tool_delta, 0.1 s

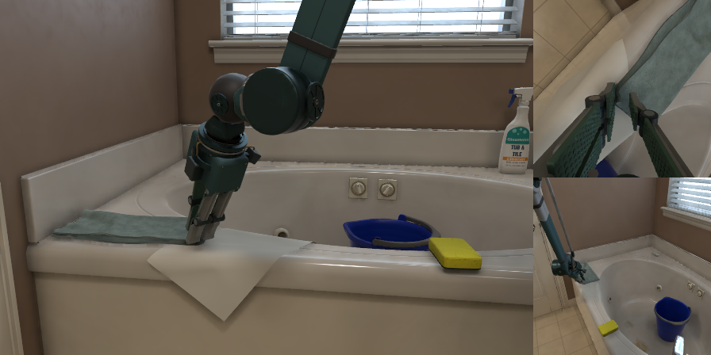R -142 307 875, -28 88 38, -54 -47 70, 24. Camera 847, 0 23 97, 100 0 0

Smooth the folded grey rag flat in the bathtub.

R501504468502500500508
